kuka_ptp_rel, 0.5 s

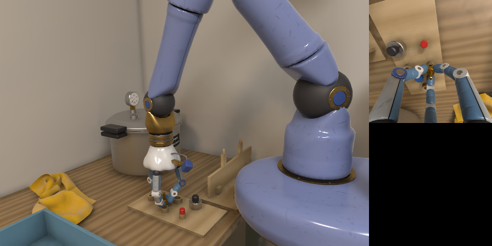R joints -32 34 -26 128 36 25 -57, 410 56 44, 0 0 -100, 83 55 0, 13, tips 0 -15 145, 13 8 145, -12 7 144. Torso joints 594. Base. Camera 127 661 413, 33 -91 -25, -94 -34 -3

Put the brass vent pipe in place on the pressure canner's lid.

PTP_REL {A1 -1.79, A2 -12.52, A3 -8.90, A4 -4.90, A5 -17.17, A6 15.49, A7 -3.13}
GRIP(0.0)
SET_thumb({thumb_x 0.0, thumb_y 3.8, thumb_z -2.0})
SET_index({index_x -4.6, index_y -4.0, index_z -3.8})
SET_middle({middle_x 4.8, middle_y -3.5, middle_z -3.4})
